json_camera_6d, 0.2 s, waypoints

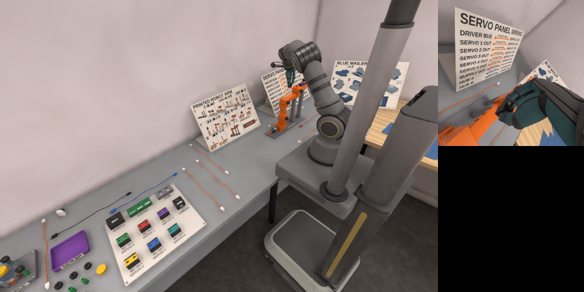R 418 -367 1182, 13 84 53, 62 -48 62, 11, tips 13 27 104, 20 49 105, 5 51 105. Base. Camera 785, -11 -78 -62
{"arm": {"position": [0.418, -0.367, 1.182], "rotation": [-0.773, -0.251, 0.582, 0.621, -0.484, 0.617], "gripper": 0.011, "thumb": [0.013, 0.027, 0.104], "index": [0.020, 0.049, 0.105], "middle": [0.005, 0.051, 0.105]}, "base": [0.000, 0.000, 0.000]}

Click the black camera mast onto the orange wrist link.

{"arm": {"position": [0.461, -0.389, 1.195], "rotation": [-0.686, -0.362, 0.632, 0.718, -0.480, 0.504], "gripper": 0.000, "thumb": [0.016, 0.048, 0.097], "index": [0.018, 0.038, 0.101], "middle": [0.004, 0.043, 0.101]}, "base": [0.000, 0.000, 0.000]}
